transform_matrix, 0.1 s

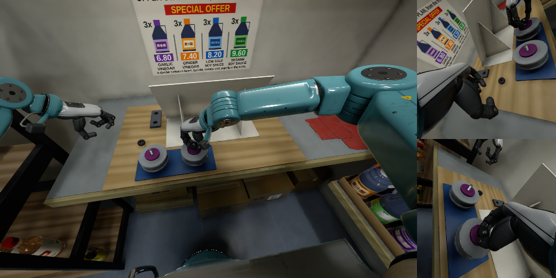R 472 -17 107, -1 0 -100, 73 68 -1, 24, tips 14 27 124, 24 66 125, 6 66 125. L 550 292 143, 0 0 -100, -64 77 0, 18, tips 17 -23 107, 17 -70 108, 6 -43 74. Base. Camera 130 -13 525, 65 -11 -75, -16 -99 0
right matrix: -0.684 0.729 -0.008 0.472 0.730 0.684 -0.002 -0.017 0.004 -0.007 -1.000 0.107; gripper: 0.024; thumb: 0.014 0.027 0.124; index: 0.024 0.066 0.125; middle: 0.006 0.066 0.125
left matrix: -0.766 -0.643 0.000 0.550 -0.643 0.766 0.001 0.292 -0.001 0.001 -1.000 0.143; gripper: 0.018; thumb: 0.017 -0.023 0.107; index: 0.017 -0.070 0.108; middle: 0.006 -0.043 0.074
base: 0.000 0.000 0.000

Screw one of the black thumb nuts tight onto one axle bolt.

right matrix: -0.295 0.956 0.000 0.473 0.956 0.295 -0.002 -0.016 -0.001 -0.001 -1.000 0.107; gripper: 0.009; thumb: 0.016 0.041 0.121; index: 0.023 0.059 0.123; middle: 0.006 0.060 0.122
left matrix: -0.766 -0.643 0.000 0.550 -0.643 0.766 0.001 0.292 -0.001 0.000 -1.000 0.143; thumb: 0.016 -0.022 0.107; index: 0.017 -0.071 0.108
